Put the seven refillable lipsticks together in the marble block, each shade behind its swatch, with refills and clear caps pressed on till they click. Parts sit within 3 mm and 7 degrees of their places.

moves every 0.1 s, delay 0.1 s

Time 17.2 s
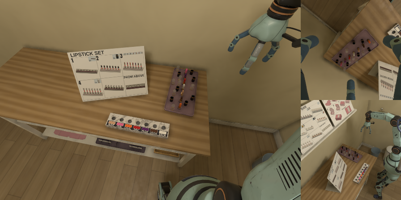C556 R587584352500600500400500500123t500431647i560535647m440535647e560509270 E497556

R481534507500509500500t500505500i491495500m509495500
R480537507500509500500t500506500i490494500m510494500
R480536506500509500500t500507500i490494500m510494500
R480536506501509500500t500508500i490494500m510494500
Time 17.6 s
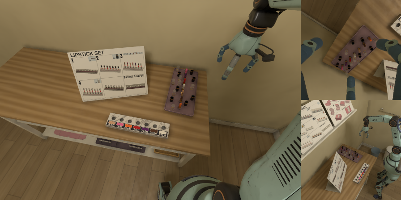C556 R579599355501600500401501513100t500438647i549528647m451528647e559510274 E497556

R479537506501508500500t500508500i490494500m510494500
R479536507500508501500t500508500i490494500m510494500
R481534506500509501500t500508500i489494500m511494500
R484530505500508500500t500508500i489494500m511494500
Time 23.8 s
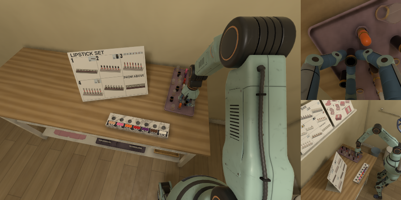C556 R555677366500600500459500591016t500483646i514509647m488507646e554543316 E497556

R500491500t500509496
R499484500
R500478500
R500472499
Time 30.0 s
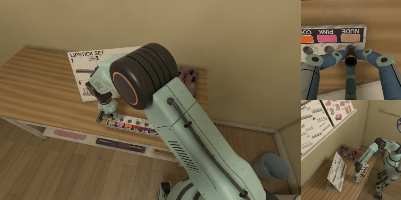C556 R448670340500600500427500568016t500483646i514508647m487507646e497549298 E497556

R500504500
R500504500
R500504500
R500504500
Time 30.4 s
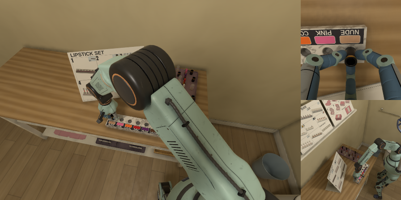C556 R448672340500600500427500568016t500483646i514508647m487507646e496550298 E497556

R500505500t501511495i488489492
R500500500t501513494i486489491m509495496
Rt501511495i488490493m507496497
Rt501511495
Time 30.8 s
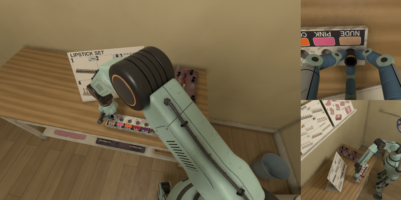C556 R448673340500600500427500568016t500483646i514508646m487507646e496551298 E497556

Rt501511495
Rt501511495
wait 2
R500500501
R500500502
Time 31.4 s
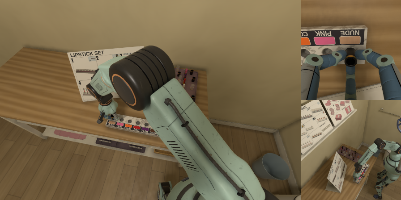C556 R448672340500600500427500568016t500483646i514508647m487507646e496551298 E497556

R500501501
R500503501
R500504501
R500504501
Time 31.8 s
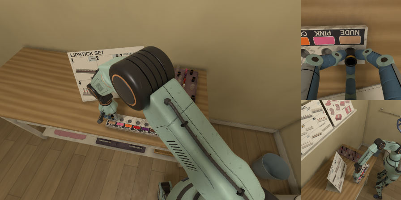C556 R448673341500600500427500568016t500483646i514508647m487507646e496551299 E497556

R500504501t501512495i486489492m508495496
R500504501t501513494i485488491m510494495
R500504501t501515493i484487489m512494493
R500504500t501515493
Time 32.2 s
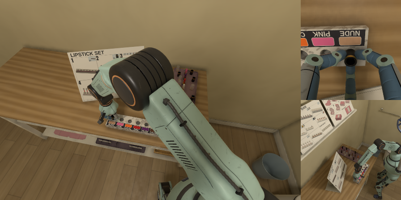C556 R448675341500600500427500568016t500483646i515508646m488506646e496552299 E497556

R500504500t501514493i484488490m511494494
R500505501t501514493
R500500500
hold
hold
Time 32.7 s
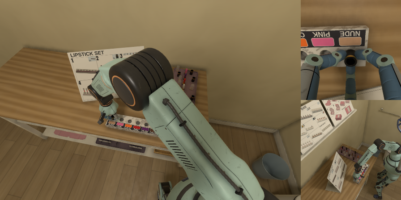C556 R448675340500600500427500568016t500483646i514508646m488506646e495552299 E497556

hold
hold
hold
R500501501t501510496i489491494m505497498
Rt501510496
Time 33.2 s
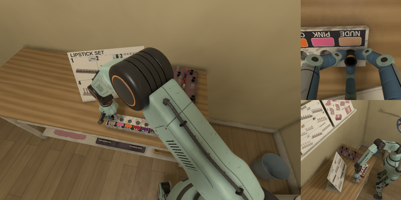C556 R448675340500600500427500568016t500483646i515508646m488506646e496552299 E497556

R500502501t501511495i488490493m507497497
Rt501513494i486489491m509495495
Rt501514493i485488490m511494494
Rt501514493i484488490
Rt501514493
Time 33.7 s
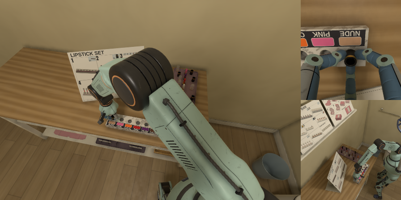C556 R448675341500600500427500568016t500483646i515508646m488506646e495552299 E497556

Rt501514493
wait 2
R500501500t501509497i490492495m507496497
Rt500501499i498499499m501499499
Rt500498500i502501500m499501500
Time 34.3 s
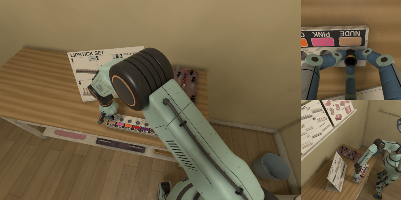C556 R448675341500600500427500568016t500483646i515508646m488506646e496552299 E497556

Rt500496500i503502500m497502500
Rt500496500i504502500m496502500
hold
Rt500497500m497502500
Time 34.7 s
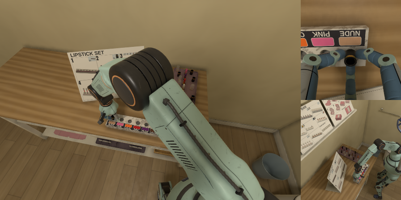C556 R448675341500600500427500568021t500480646i517509646m485508646e496552299 E497556

Rt500499500m499501500
R500497500
R500492500t500498501m498502501
R500486500t500502500i496498499m502499499
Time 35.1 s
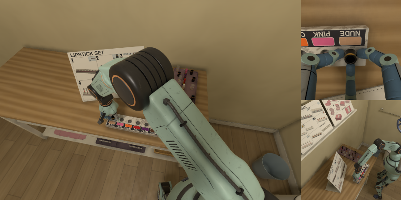C556 R448674340500600500427500568026t500478646i519510646m484509646e496552299 E497556

R500482500t500506498i491496497m507497497
R500483500t500501500i500501500m499501500
R500489500t500499501
R499494500
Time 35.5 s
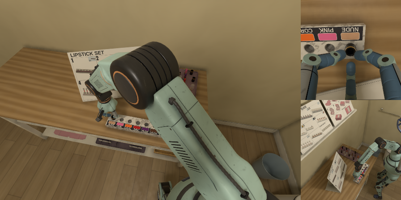C556 R448667341500600500427500568020t500480646i515509645m486508645e497548297 E497556

hold
hold
hold
R505497501
R511492502
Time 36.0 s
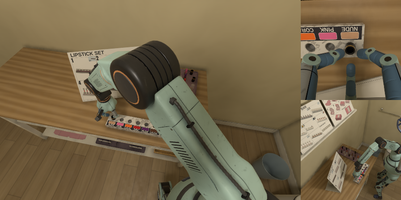C556 R448666341500600500427500568026t500478647i518511646m482510646e498547297 E497556

R517488503
R521485504
R529485507500499499500
R536487509500497499500
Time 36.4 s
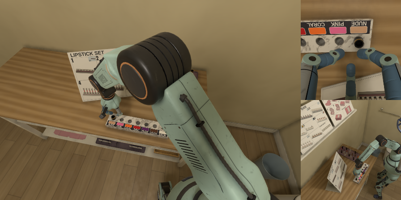C556 R454661342499600500427500568026t500478647i518511646m482510646e503542296 E497556

R540492511500496500500
R543496512500495500500
R543498512499495499500
R543498512500495499500
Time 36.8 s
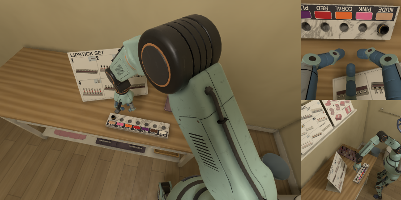C556 R471658346499600500423499564026t500478647i518511646m482510646e512535297 E497556

R543498512500494499500
R544498512500494500500
R543498513500495500500
R542499513500495499500
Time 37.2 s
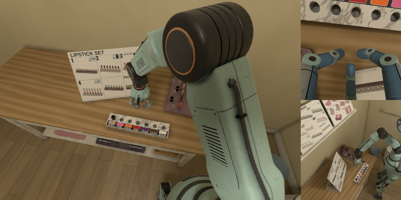C556 R490657352499600500418500557026t500478647i518511646m482510646e522532300 E497556

R542499513500495499500
R543498512500495499500
R542498512500494499500
R542499513500494500500
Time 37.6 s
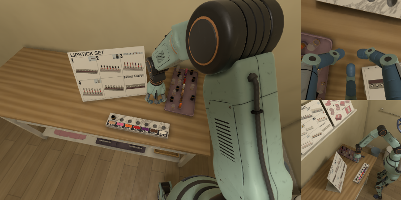C556 R509656357500600500414500551026t500478647i518511646m482510646e532530302 E497556

R541499517500495500500
R538499520500495499500
R535500525501495499500
R532501529501496499500
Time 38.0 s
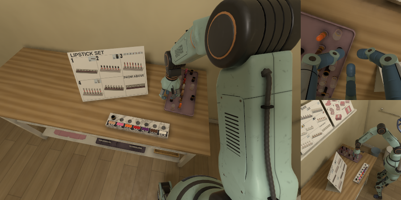C556 R527656364500600499410500543026t500478647i518511646m482510646e540531305 E497556

R530501531501496499500
R529500533501496500500
R530500533501496500500
R530501532501495499500
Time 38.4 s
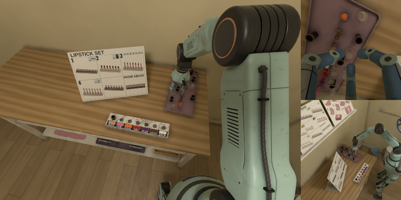C556 R540656378500600500407500537026t500478647i518511646m482510646e546537311 E497556

R531501532501495499500
R530501532501496500500
R530500533501496500500
R530501533501496499500
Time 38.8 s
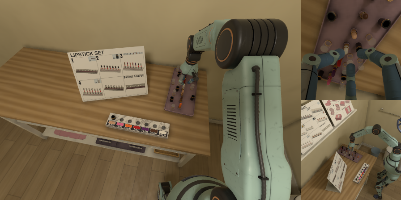C556 R554656392500600501405500531026t500478647i518511646m482510646e553546318 E497556

R530501532501496499500
R530501532501495500500
R530502532502495500500
R527505529502496499500
